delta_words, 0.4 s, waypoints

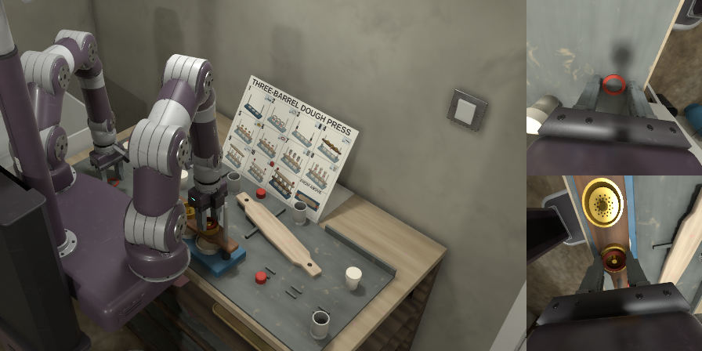R -101 1095 1090, 0 100 0, 68 0 73, 39. L -422 1204 1362, 0 100 0, -68 0 -73, 49. Base. Camera 1226, 3 65 76, 100 -4 0

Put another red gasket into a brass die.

R up 1 open 15 L right 0 tipaway 0 close 12 B501499500
